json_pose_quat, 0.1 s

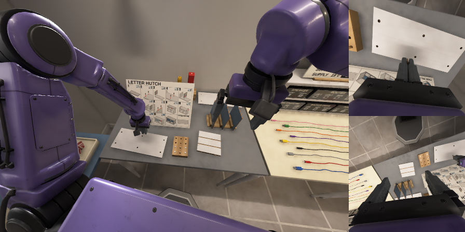R 347 -94 431, 0 0 -100, 0 100 0, 94. L 417 272 99, 0 -1 -100, -15 99 -1, 6. Base. Head 14 52. Camera 123 18 689, 60 15 -79, 24 -97 0
{"right": {"position": [0.347, -0.094, 0.431], "rotation": [0.000, 0.001, 1.000, 0.000], "gripper": 0.094}, "left": {"position": [0.417, 0.272, 0.099], "rotation": [0.001, 0.073, -0.997, 0.005], "gripper": 0.006}, "base": [0.000, 0.000, 0.000], "head": [0.246, 0.908]}

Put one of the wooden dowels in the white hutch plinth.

{"right": {"rotation": [0.001, 0.000, 1.000, 0.000]}, "left": {"position": [0.417, 0.323, 0.098], "rotation": [0.001, 0.074, -0.997, 0.002], "gripper": 0.000}}
